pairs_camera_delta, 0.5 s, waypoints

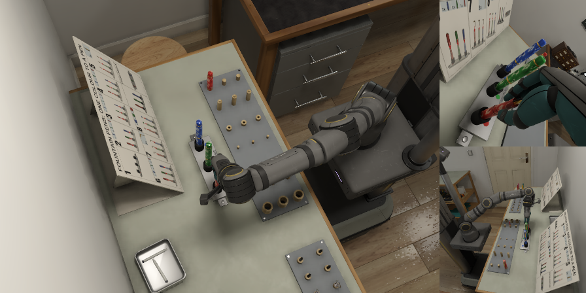R -3 78 1274, -3 43 90, -25 -88 41, 14, tips 13 26 104, 17 52 106, 3 53 105. Base. Camera 2148, 3 -43 -90

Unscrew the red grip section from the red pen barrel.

position x=+0 y=+0 z=+0 grip=-11 thumb thumb_x=-1 thumb_y=+8 thumb_z=+0 index index_x=+0 index_y=-1 index_z=-1 middle middle_x=+1 middle_y=-4 middle_z=+0 | base forward=+0 left=+0 turn_left=+0.0
